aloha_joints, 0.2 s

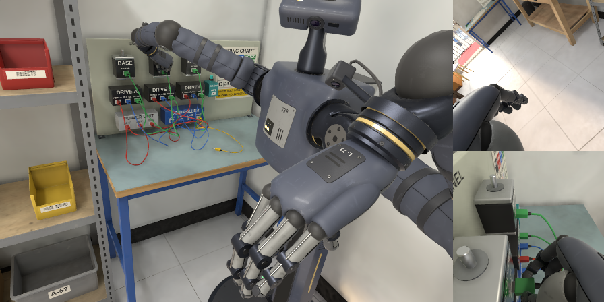R joints 114 20 104 68 14 66 -45, 298 -762 337, -3 -58 -81, -98 16 -8, 4, tips 7 35 123, 16 62 126, 7 45 62, -10 43 56, -22 42 50. L joints 6 83 42 112 88 -102 17, 389 473 430, 0 -1 -100, -100 0 0, 96, tips 15 12 123, 21 -106 124, 4 -106 125, -13 -107 122, -28 -104 102. Torso joints 742. Base. Camera 553 658 666, -36 -81 -46, -93 36 9
[0.105, 1.441, 0.735, 1.946, 1.537, -1.785, 0.297, 1.00, 0.015, 0.012, 0.123, 0.021, -0.106, 0.124, 0.004, -0.106, 0.125, -0.013, -0.107, 0.122, -0.028, -0.104, 0.102, 1.988, 0.348, 1.821, 1.184, 0.237, 1.152, -0.781, 0.04, 0.007, 0.035, 0.123, 0.016, 0.062, 0.126, 0.007, 0.045, 0.062, -0.010, 0.043, 0.056, -0.022, 0.042, 0.050, 0.742, 0.000, 0.000, 0.000]

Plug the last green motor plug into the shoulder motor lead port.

[0.103, 1.454, 0.728, 1.952, 1.544, -1.775, 0.309, 1.00, 0.015, 0.012, 0.123, 0.021, -0.106, 0.124, 0.004, -0.106, 0.125, -0.013, -0.107, 0.122, -0.028, -0.104, 0.102, 1.969, 0.386, 1.824, 1.118, 0.239, 1.175, -0.770, 0.00, 0.020, 0.072, 0.104, 0.024, 0.021, 0.102, 0.007, 0.044, 0.063, -0.010, 0.043, 0.056, -0.022, 0.042, 0.050, 0.742, 0.000, 0.000, 0.000]
